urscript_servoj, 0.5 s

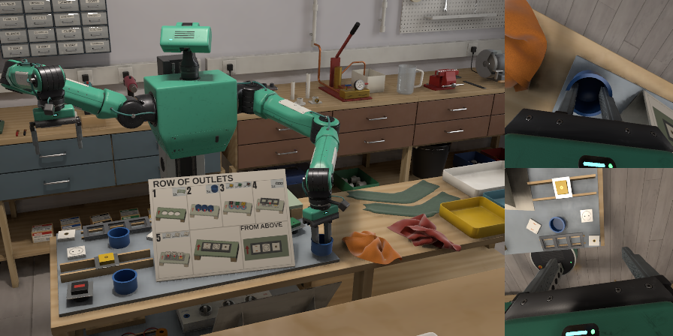R joints 4 115 11 101 117 -99 15, 440 -538 366, 0 0 -100, 0 -100 0, 110. L joints 83 21 -88 58 -101 80 -132, 789 178 56, 14 2 -99, 19 -98 1, 37. Torso joints 598. Base. Camera 2071 -631 942, -84 37 -39, 41 91 0
servoj([0.0650, 2.0017, 0.1964, 1.7606, 2.0496, -1.7271, 0.2574]) # right
rq_move(0) # right
servoj([1.4521, 0.3751, -1.5427, 1.0086, -1.7585, 1.3939, -2.3013]) # left
rq_move(170) # left
set_torso([0.598])
set_base([0.000, 0.000, 0.0000])

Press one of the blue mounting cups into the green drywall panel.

servoj([1.5098, 0.6304, -1.5251, 1.4549, -1.7390, 1.4901, -2.1212]) # left
rq_move(162) # left
set_base([0.000, 0.000, 0.0001])
